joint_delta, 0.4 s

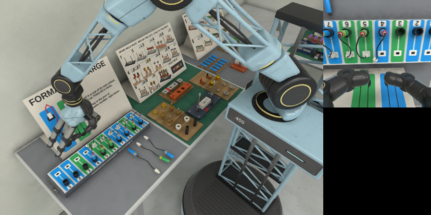R joints 38 45 -9 96 12 39 -56, 584 -491 139, 4 0 -100, 100 6 4, 22, tips 0 -24 158, 30 125 157, 0 22 160, -30 124 157. Torso joints 579. Base. Camera 779 184 915, -48 -52 -70, -74 67 1

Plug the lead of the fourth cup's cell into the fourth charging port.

R438498445540501420596501t500500499m500501500r500499501 B500500500
